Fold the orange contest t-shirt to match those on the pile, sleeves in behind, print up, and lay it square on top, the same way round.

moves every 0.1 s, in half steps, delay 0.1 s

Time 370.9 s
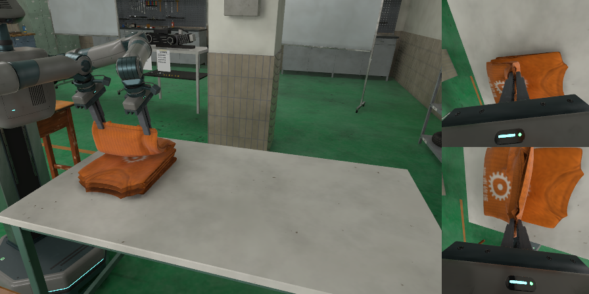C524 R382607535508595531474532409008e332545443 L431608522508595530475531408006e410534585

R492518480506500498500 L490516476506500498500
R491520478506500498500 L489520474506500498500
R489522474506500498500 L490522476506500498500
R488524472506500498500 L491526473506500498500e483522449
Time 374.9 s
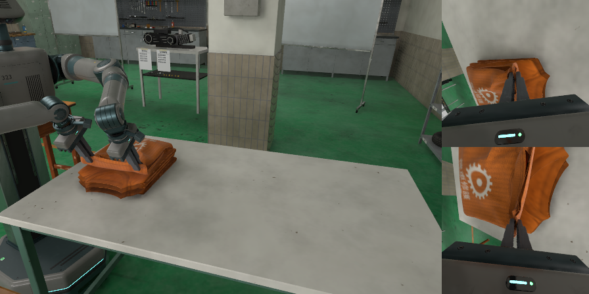C524 R376632513512588546476547415008e308570424 L424633500511589545477547415006e392557550

R498508501 L499508503
R499506503496500502500 L499506503496500500500
R498506501496500502515 L498506501496500502503
R497506499494500500500 L497504499494500502500
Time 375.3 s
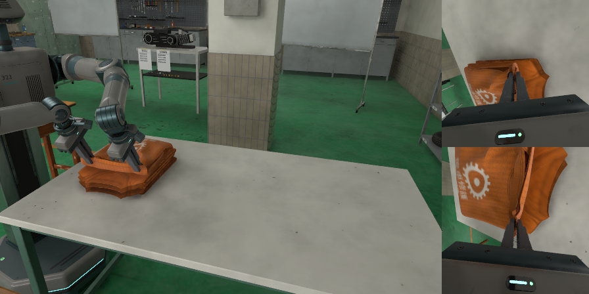C524 R376634513511589544475545414010e309570424 L424634500511590543477545414008e394557551

R498506496494500500495 L497504497493500503509
R498506494492500501500 L497504497493500503500
R497504493 L498502494492500501500
R496504491492500501500 L497502493492500501500
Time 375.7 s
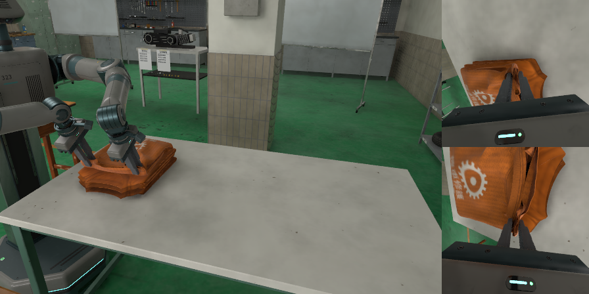C524 R375635512511591541475542413018e310569424 L424635499510591540476541412019e395557552

R495504487493500503512e505486502 L495502489492500501511
R495504487490500502500e505486502 L493502488493500503500e494504492
R496502484490500502500e505486502 L494502485491500504500
R494500481490500502500 L492500482490500502500
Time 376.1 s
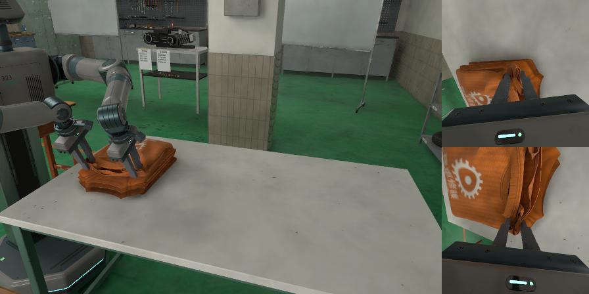C524 R375636509510592537475538411030e310567425 L424636497509593536476537410030e395556553

R492500475488500503500 L491502478488500503500
R492500471488500503500 L489500474488500503500
R491500469486500504500 L490500472488500503500
R492500471488500503500 L489500470488500503500
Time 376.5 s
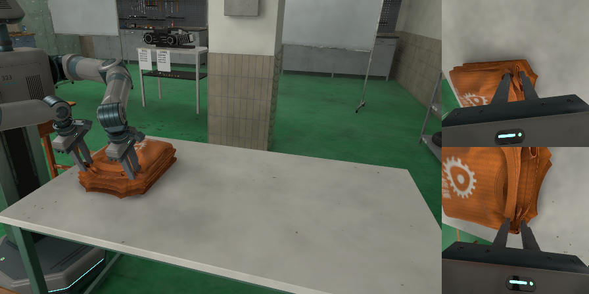C524 R374636505508595531474532409030e310565424 L422636492507595530475531408030e395557552

R493500473488500503500 L491500473488500503500
R494500476488500503500 L493500477486500504500
R494500481486500504500 L494498481486500504500
R495498489486500504500 L495496489486500504500
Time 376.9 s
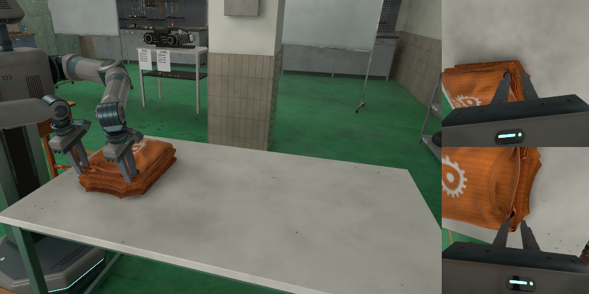C524 R373636500507597525474526407030e310563424 L421637487506597524475524406030e395557553

R496492495484500504500 L498492494486500504500
R497482497484500504500 L497482497484500502500
R497472499484500504500 L497472499484500502500e523476534
R497462499484500504500 L497460499484500502500
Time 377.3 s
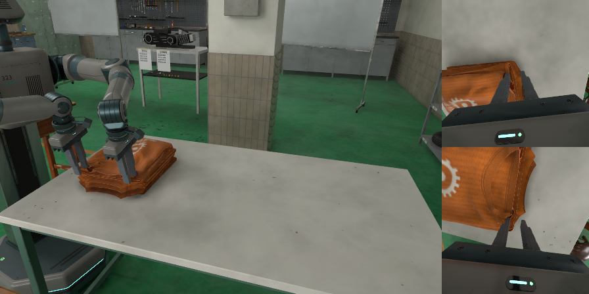C524 R372635498505599516473517405030e313559426 L421635485504599516474516405030e399555558

R497454499484500504500 L497454499484500504500
R497450499484500504500 L497450497484500504500
R499448498484500504500 L497450497484500504500
R500462500 L496462500489500505500
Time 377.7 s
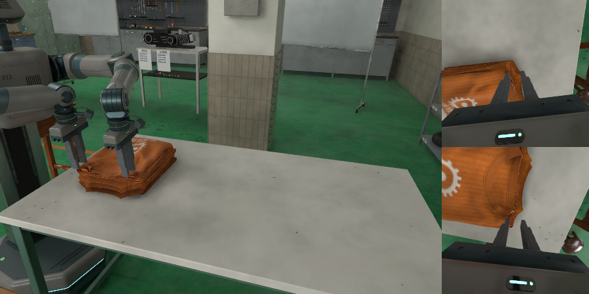C524 R372628498502600508473508404030e317552429 L421628485502600507474507404030e402550564

hold
hold
hold
R498498501
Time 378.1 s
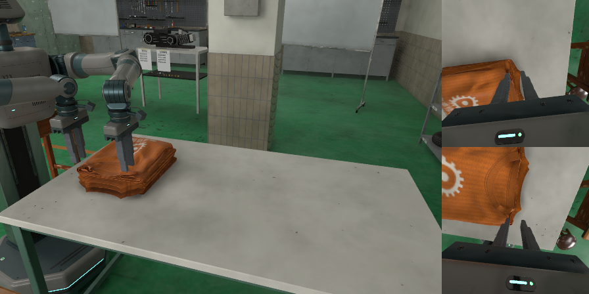C524 R372624498501600504473505404030e318550430 L420625484501600503474503404030e403549565

hold
R502498510497500499495 L500498511497500499495
R511498521494500500500 L499498524494500500500
R518498532490500502495e546486537 L500498537492500501495
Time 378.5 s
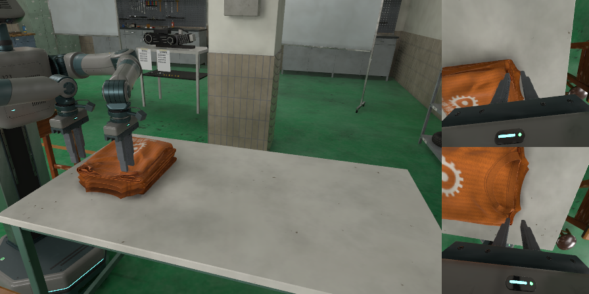C524 R372624498501600504473504404025e319550431 L420625485501600503474503403025e405548567

R521498539490500502500e551484544 L499498544491500504500
R521496539490500502495 L501498545491500504495
R517498534490500502500 L501498539489500505500
R514498529490500502500 L501498532488500503500
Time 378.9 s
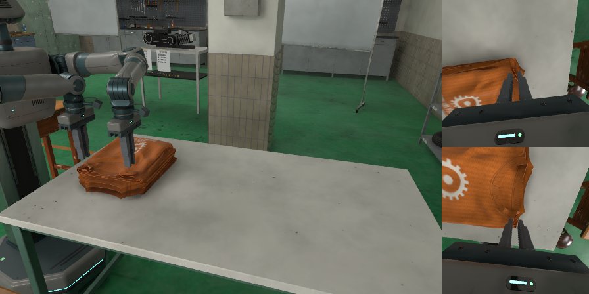C524 R376624504500600498473498404015e327547439 L421625491499600497474497403014e410548578

R512500523490500502500 L498498527488500503500
R510500518490500502493 L497500523490500502494
R506500515490500502500 L498500516493500503500
R502506510 L501504513494500502500
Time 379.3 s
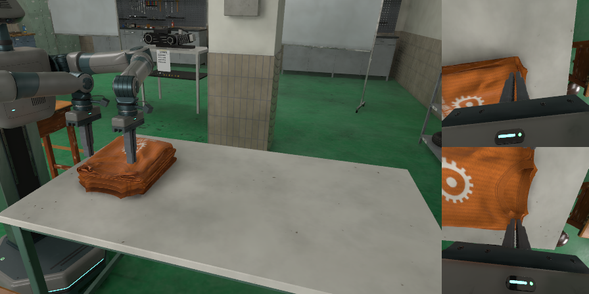C524 R378624507498600493473492404005e333545444 L421625496498600491474491404006e413548586

R499514509494500502500 L501512508494500502500
R498526505496500502500 L501524508e505514513
R499534507 L500534506
R498538505497500499500 L499538507498500501500
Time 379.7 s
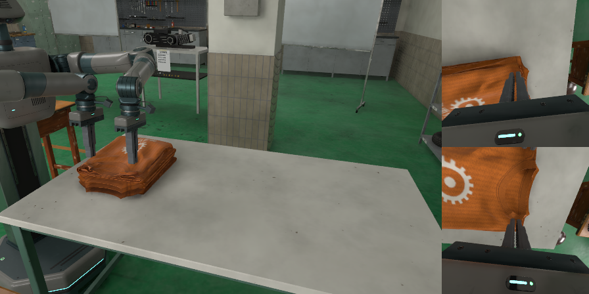C524 R378627509497599489473489404005e335547447 L421628497497599488474488404006e415550589

R498538505497500499500 L499538503496500502500
R497532503 L499532503
R498526501498500501500 L498524501
R498518494498500501500 L497516497
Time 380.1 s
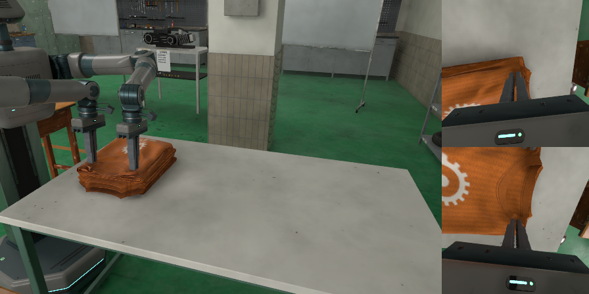C524 R378633509497599488473488404005e337551448 L421634498496599487474486404006e415554590

R494514490 L494514492
R493510483 L494510485
R492508480 L492508482
R493508477 L491506478
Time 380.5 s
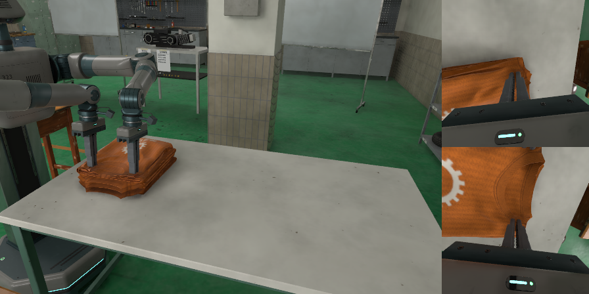C524 R378636508497599487473487405005e336552446 L421636496496599487474486404006e415555588

R491506478 L491506478
R491506478 L491506478
R493504477 L490506476
R492504475 L492506475
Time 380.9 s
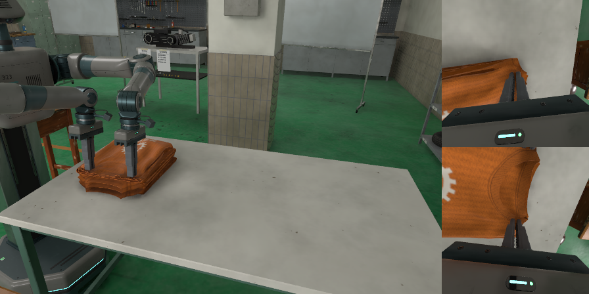C524 R377637504497599487473487405005e333553443 L420638492496599487474486404006e413557584

R492504475 L492504475
R493502477 L493504477
R493502479 L492502480
R495500483 L493500483
